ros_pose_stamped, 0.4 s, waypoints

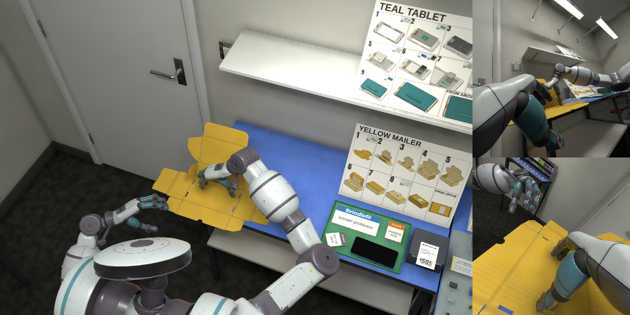R 727 57 822, 0 2 -100, 4 100 2, 105, tips 22 -5 153, 30 121 154, 6 120 154. L 533 227 825, 30 -78 -54, -59 29 -75, 86, tips 21 -5 153, 30 -110 155, 6 -111 155. Base. Camera -277 -493 2487, 56 25 -79, 34 -94 -6
right_pose: {position: {x: 0.7269, y: 0.0571, z: 0.8218}, orientation: {x: 0.020, y: 1.000, z: 0.009, w: 0.001}}
right_gripper: {position: 0.1049}
right_thumb: {thumb_x: 0.0215, thumb_y: -0.0050, thumb_z: 0.1535}
right_index: {index_x: 0.0301, index_y: 0.1208, index_z: 0.1544}
right_middle: {middle_x: 0.0062, middle_y: 0.1198, middle_z: 0.1543}
left_pose: {position: {x: 0.5332, y: 0.2270, z: 0.8251}, orientation: {x: 0.355, y: -0.803, z: 0.478, w: 0.025}}
left_gripper: {position: 0.0856}
left_thumb: {thumb_x: 0.0212, thumb_y: -0.0049, thumb_z: 0.1532}
left_index: {index_x: 0.0297, index_y: -0.1104, index_z: 0.1547}
left_middle: {middle_x: 0.0060, middle_y: -0.1114, middle_z: 0.1548}
base: {forward: 0.0000, left: 0.0000, turn_left: 0.000}

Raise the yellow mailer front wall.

right_pose: {position: {x: 0.7275, y: 0.0571, z: 0.8134}, orientation: {x: 0.021, y: 1.000, z: 0.004, w: -0.002}}
right_gripper: {position: 0.1055}
right_thumb: {thumb_x: 0.0214, thumb_y: -0.0038, thumb_z: 0.1530}
right_index: {index_x: 0.0301, index_y: 0.1202, index_z: 0.1541}
right_middle: {middle_x: 0.0041, middle_y: 0.1248, middle_z: 0.1553}
left_pose: {position: {x: 0.5158, y: 0.2007, z: 0.7946}, orientation: {x: 0.279, y: -0.833, z: 0.470, w: -0.087}}
left_index: {index_x: 0.0297, index_y: -0.1101, index_z: 0.1547}
left_middle: {middle_x: 0.0061, middle_y: -0.1112, middle_z: 0.1548}
base: {forward: 0.0000, left: -0.0001, turn_left: 0.000}
